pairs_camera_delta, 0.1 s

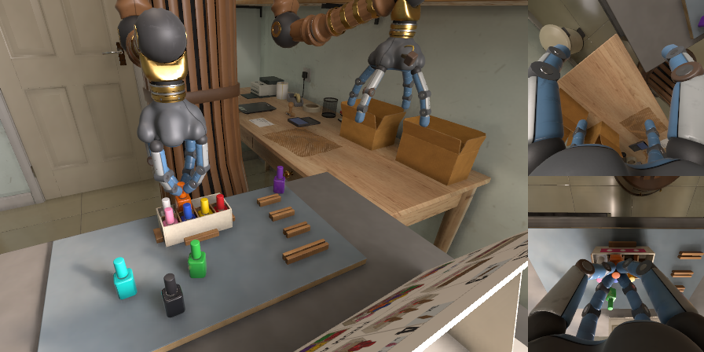R -175 17 623, -2 87 49, 95 16 -25, 11, tips 0 -15 179, 15 0 179, 0 15 178, -15 0 179. L 329 -181 807, -3 88 48, -79 28 -55, 195, tips 0 110 179, 110 0 179, 0 -110 179, -110 0 179. Camera 445, 2 -87 -49

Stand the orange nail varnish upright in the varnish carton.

R: position x=-1 y=+4 z=+2 rotation rx=-0.1 ry=+0.0 rz=+0.0 grip=-11 thumb thumb_x=+0 thumb_y=+10 thumb_z=-5 index index_x=-15 index_y=+0 index_z=-9 middle middle_x=+0 middle_y=-14 middle_z=-8 ring ring_x=+16 ring_y=-1 ring_z=-9 | L: position x=+0 y=+0 z=+0
